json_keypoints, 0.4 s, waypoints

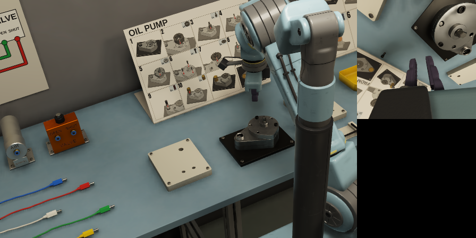R 526 -56 107, 0 0 -100, -82 57 0, 18. Camera -518 540 972, 75 -25 -61, -40 -91 -12
{"arm": {"points": [526.3, -55.3, 227.0, 541.5, -66.5, 106.9, 510.0, -44.9, 107.0]}}

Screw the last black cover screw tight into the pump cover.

{"arm": {"points": [581.1, -79.4, 227.0, 599.5, -75.3, 106.9, 562.1, -82.9, 107.0]}}
